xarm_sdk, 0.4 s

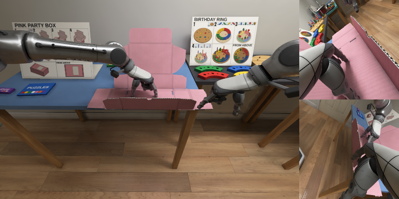R 458 -248 869, 0 0 -100, 34 94 0, 73, tips 9 -10 133, 16 112 134, 7 47 80, -11 43 71. L 607 23 816, 0 0 -100, -7 100 0, 65, tips 10 4 134, 16 -107 135, 7 -47 79, -11 -43 69. Base. Head 0 41. Camera 137 -2 1204, 75 0 -66, 0 -100 0
right.set_servo_cartesian([457.7, -248.1, 868.9, 179.9, 0.0, 160.4])
right.set_gripper_position(600)
right.move_thumb(8.8, -10.0, 132.8)
right.move_index(16.0, 112.0, 134.0)
right.move_middle(6.6, 46.9, 80.3)
right.move_ring(-10.9, 43.3, 71.3)
left.set_servo_cartesian([607.4, 23.3, 816.2, -180.0, 0.3, -175.7])
left.set_gripper_position(532)
left.move_thumb(9.6, 4.2, 134.4)
left.move_index(15.8, -106.8, 135.1)
left.move_middle(6.8, -47.1, 78.6)
left.move_ring(-10.6, -43.2, 69.4)
base.move(0.0, 0.0, 0.0)
head.move(-0.1, 41.3)

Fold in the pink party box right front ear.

right.set_servo_cartesian([469.5, -235.5, 841.2, 180.0, 10.6, 160.3])
right.set_gripper_position(599)
right.move_thumb(8.6, -10.1, 132.6)
right.move_index(16.0, 111.9, 133.9)
right.move_middle(6.6, 46.9, 80.4)
right.move_ring(-10.2, 43.3, 71.4)
left.set_servo_cartesian([607.2, 24.8, 807.5, -180.2, -0.1, -175.7])
left.set_gripper_position(527)
left.move_thumb(9.6, 4.5, 134.4)
left.move_index(15.9, -105.4, 135.7)
left.move_middle(6.8, -47.2, 78.0)
left.move_ring(-10.6, -43.2, 69.3)
